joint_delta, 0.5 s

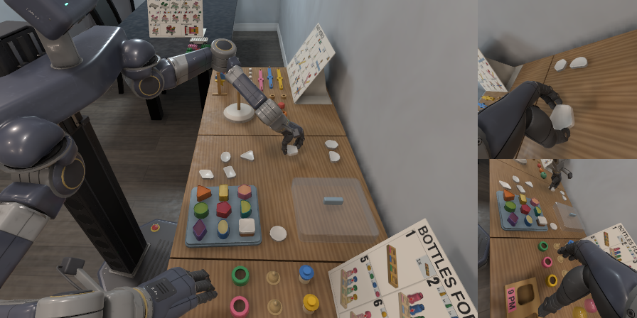R joints 85 79 -64 94 109 -93 -48, 400 -360 213, 0 0 -100, 50 86 0, 96, tips 15 -12 123, 21 106 124, 4 106 125, -13 107 122, -28 104 102. L joints 46 89 -107 86 50 -77 101, 571 315 60, 2 2 -100, -65 -76 -2, 45, tips 15 -16 124, 24 -76 125, 6 -75 125, -10 -40 58, -21 -40 52. Torso joints 493. Camera 564 -514 759, -17 71 -68, 97 22 -2

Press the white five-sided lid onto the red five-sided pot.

R496512511495510493507500 L494547525620524454522485t502482497i499508498m499508498r500498498l500499499 T489
